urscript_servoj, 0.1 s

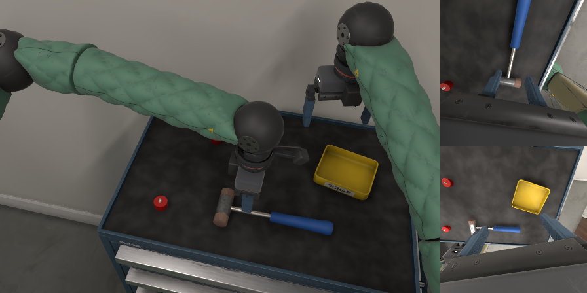R joints 89 54 -64 94 -89 115 -164, 795 -396 214, 0 0 -100, 42 -91 -1, 110. L joints 102 3 -91 95 -78 89 9, 631 -274 99, 0 0 -100, -99 -12 0, 50. Torso joints 616. Camera 177 -386 817, 59 23 -77, 36 -93 0
servoj([1.5560, 0.9359, -1.1133, 1.6473, -1.5478, 2.0117, -2.8629]) # right
rq_move(0) # right
servoj([1.7842, 0.0464, -1.5873, 1.6572, -1.3660, 1.5464, 0.1603]) # left
rq_move(139) # left
set_torso([0.616])

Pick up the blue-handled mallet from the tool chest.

servoj([1.7803, 0.0473, -1.5918, 1.6585, -1.3693, 1.5431, 0.1685]) # left
rq_move(146) # left
